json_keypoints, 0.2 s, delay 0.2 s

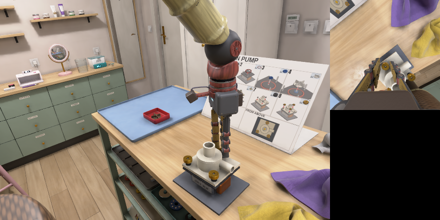R 627 -72 100, 1 0 -100, -57 -82 0, 32. Camera 209 -385 466, 54 73 -42, 77 -63 -11
{"arm": {"points": [626.2, -71.3, 220.0, 642.0, -50.4, 100.0, 612.4, -92.8, 99.9]}}

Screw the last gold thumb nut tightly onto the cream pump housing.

{"arm": {"points": [627.9, -67.7, 219.3, 628.6, -48.3, 99.4, 628.8, -86.6, 99.3]}}
